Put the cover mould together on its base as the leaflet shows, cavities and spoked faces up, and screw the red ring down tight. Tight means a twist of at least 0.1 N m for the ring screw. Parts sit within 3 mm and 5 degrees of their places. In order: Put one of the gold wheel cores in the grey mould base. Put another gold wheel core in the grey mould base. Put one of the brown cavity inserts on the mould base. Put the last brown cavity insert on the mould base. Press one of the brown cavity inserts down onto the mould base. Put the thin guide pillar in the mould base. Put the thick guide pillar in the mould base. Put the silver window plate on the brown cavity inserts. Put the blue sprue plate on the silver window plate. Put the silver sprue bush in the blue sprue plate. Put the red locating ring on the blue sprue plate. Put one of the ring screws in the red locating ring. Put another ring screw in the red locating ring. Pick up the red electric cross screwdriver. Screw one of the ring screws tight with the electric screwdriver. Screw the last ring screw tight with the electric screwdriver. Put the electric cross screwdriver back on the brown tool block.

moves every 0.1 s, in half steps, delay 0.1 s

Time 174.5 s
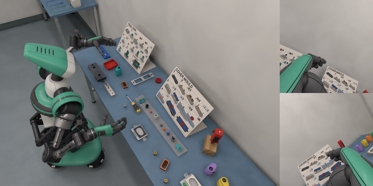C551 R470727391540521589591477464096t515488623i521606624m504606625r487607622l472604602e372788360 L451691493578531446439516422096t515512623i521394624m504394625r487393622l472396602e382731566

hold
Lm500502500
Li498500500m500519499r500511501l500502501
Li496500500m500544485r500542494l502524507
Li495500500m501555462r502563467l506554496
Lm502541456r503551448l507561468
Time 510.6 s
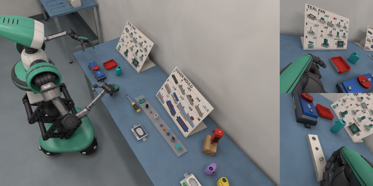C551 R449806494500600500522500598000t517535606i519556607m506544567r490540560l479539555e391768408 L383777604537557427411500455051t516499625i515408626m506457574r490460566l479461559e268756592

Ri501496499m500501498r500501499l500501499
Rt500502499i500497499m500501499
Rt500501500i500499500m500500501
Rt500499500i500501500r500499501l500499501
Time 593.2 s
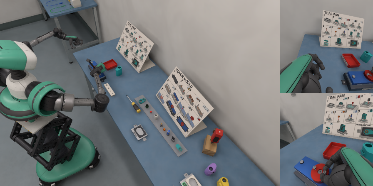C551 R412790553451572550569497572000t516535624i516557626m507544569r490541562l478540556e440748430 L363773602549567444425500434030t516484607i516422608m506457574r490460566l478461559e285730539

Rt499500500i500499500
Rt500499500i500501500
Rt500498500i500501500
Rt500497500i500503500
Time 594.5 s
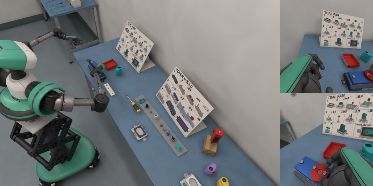C551 R412790553451572550569497572012t515527624i515566626m506543574r490541566l478540559e440748430 L363773602549567444425500434030t516484607i516422608m506457574r490460566l478461559e285730539

R500492500l501499501
R500488498
R500484498
R500482500e506486501
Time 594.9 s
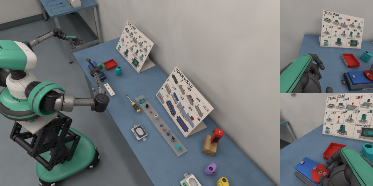C551 R412789553451572550570497572011t515528624i515566626m507543574r490541566l479539560e441748430 L363773602549567444425500434030t516484607i516422608m506457574r490460566l478461559e285730539

R500480500
R500480500
R500484498
R500490500
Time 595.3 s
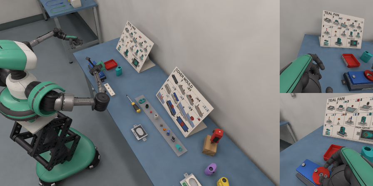C551 R412785553451571550570497572011t515528624i515566626m507543574r490541566l479539560e442745430 L363773602549567444425500434030t516484607i516422608m506457574r490460566l478461559e285730539

hold
hold
hold
R500482498
R505464493t500498500i500502499
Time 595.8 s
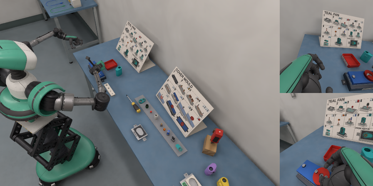C551 R412784553451572550570497572011t515528624i515566626m507543574r490541566l479539560e442745430 L363773602548567444425500434030t516484607i516422608m506457574r490460566l478461559e285730539

R521452474498504498500t500492500i500507499
R541454450494510497500t500487500i500513500
R559462428491514495500t500484500i500516500e530464435
R570470417491516493500t500482500i500517500e528460423
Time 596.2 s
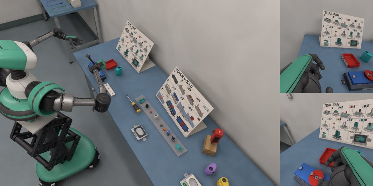C551 R418775546454573550573498569026t515519624i515576625m507543574r490541566l479539560e445741425 L363773602549567444425500434030t516484607i516422608m506457574r490460566l478461559e285730539

R575476410489518493500t500486500i500514500e524460415
R578476412489518493500i500508500e518460416
R580476416489518493500e512458416
R582476419489518493500
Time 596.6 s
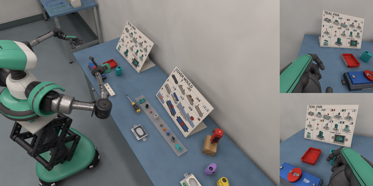C551 R433770528465579550581499559050t515503624i515591625m507543574r490541566l479539560e449733409 L363773602549567444425500434030t516484607i516422608m506457574r490460566l478461559e285730539

R587476423487518493500
R589476427487518493500
R594474432487518493500
R596476436487518495500
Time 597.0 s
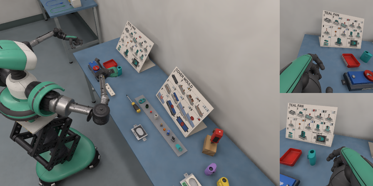C551 R453765511476585547588499547050t515502624i515591625m507543574r490541566l479539560e449724391 L363773602549567444425500434030t516484607i516422608m506457574r490460566l478461559e285730539

R598474438487518495500
R596474438487518495500
R597474440487520493500
R597476440487520495500
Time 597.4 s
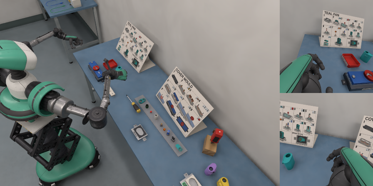C551 R472760497484589543594500535050t515502624i515591625m507543574r490541566l479539560e447719383 L363773602549567444425500434030t516484607i516422608m506457574r490460566l478461559e285730539

R598476440487518495500
R600474440487518495500
R599474442487520495500
R599472442488520497500
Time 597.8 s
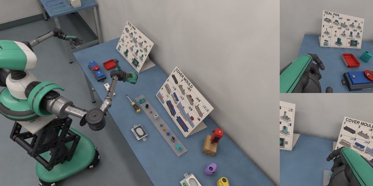C551 R490755486491592537597500524050t515502624i515591625m507543574r490541566l479539560e446717380 L363773602549567444425500434030t516484607i516422608m506457574r490460566l478461559e285730539

R599474444486518497500
R601474444486518497500
R601474444486520497500
R601474444488520497500e511498527
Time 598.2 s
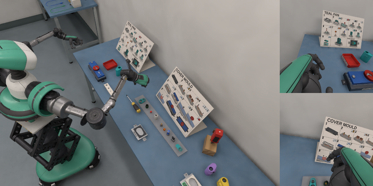C551 R512749472497596529600501510050t515502624i515591625m507543574r490541566l479539560e447717383 L363773602549567444425500434030t516484607i516422608m506457574r490460566l478461559e285730539

R599474444488520497500
R599472442488520497500
R594474434486520497500
R587472425486518497500
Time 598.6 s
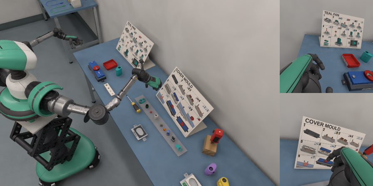C551 R530745460500598522600501498050t515502624i515591625m507543574r490541566l479539560e449717388 L363773602549567444425500434030t516484607i516422608m506457574r490460566l478461559e285730539

R574474412488518497500
R560476401488518499500
R544478393490516499500
R529480389490514499500
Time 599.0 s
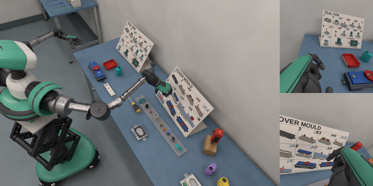C551 R544740439501599513599501485050t515502624i515591625m507543574r490541566l479539560e450715392 L363773602549567444425500434030t516484607i516422608m506457574r490460566l478461559e285730539

R520482383492512499500
R516482384492512501500
R516484382492512501500
R515484386490512501500
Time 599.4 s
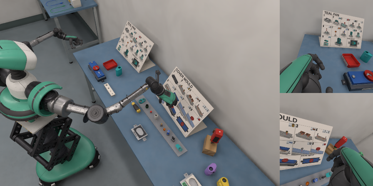C551 R547737415501600507597500476050t515502624i515591625m507543574r490541566l479539560e448714385 L363773602549567444425500434030t516484607i516422608m506457574r490460566l478461559e285730539

R515484390492512501500
R512484400494510503500
R512488414494508501500
R509490429494508501500
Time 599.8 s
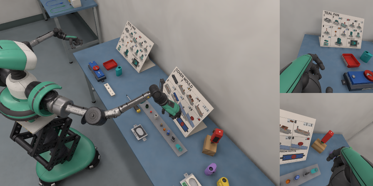C551 R549734396500600503595501470050t515502624i515591625m507543574r490541566l479539560e447713382 L363773602549567444425500434030t516484607i516422608m506457574r490460566l478461559e285730539

R509490445494506501500
R506492459496504500500
R502496478
hold
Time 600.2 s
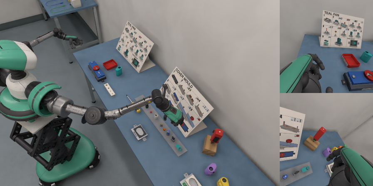C551 R550733385500600500594500467050t515502624i515591625m507543574r490541566l479539560e447712383 L363773602549567444425500434030t516484607i516422608m506457574r490460566l478461559e285730539

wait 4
R500500500
hold
hold
Rt500499500i500501500
Rt500496500i501505500m499501511r499500503l500500501
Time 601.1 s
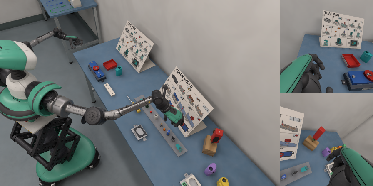C551 R550733385500600500594500467050t515502624i515592625m507543574r490541566l479539560e447712382 L363773602548567444425500434030t516484607i516422608m506457574r490460566l478461559e285730539

Rt500492500i504510500m498511532r499501525l501498514
Rt500489499i505511499m498540547r497526550l499510538
Rt500490498i505507499m498559537r495558550l494540546
Rt500494499i503504499m499551517r499558529l491561528
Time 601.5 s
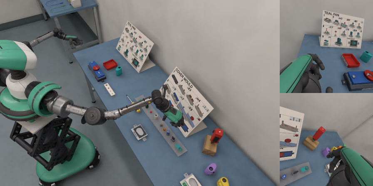C551 R550733385500600500594500467085t515491624i520603625m504579623r487564617l478549599e447712383 L363773602549567444425500434030t516484607i516422608m506457574r490460566l478461559e285730539

Rm500525502r501535507l494553504
Rm500509499r502515498l499527495
Rr500509498l501511495
hold
